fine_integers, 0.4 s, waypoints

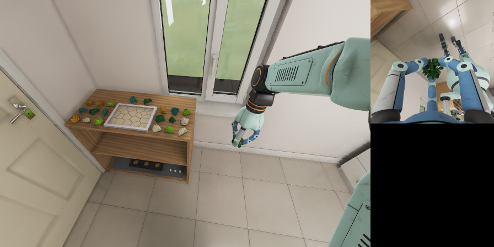R 431 118 1094, -16 7 -99, -79 -60 8, 26, tips 0 -19 147, 16 11 146, -22 13 146. Base. Head 15 48. Camera 45 231 1573, 65 17 -74, 26 -97 0
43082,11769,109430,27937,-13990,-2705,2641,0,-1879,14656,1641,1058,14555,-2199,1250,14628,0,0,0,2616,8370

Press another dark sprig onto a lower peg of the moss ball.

43004,11698,109467,27958,-14004,-2706,1182,-100,-857,14172,1395,900,14459,-1015,57,13965,-12916,-668,1372,2606,8370
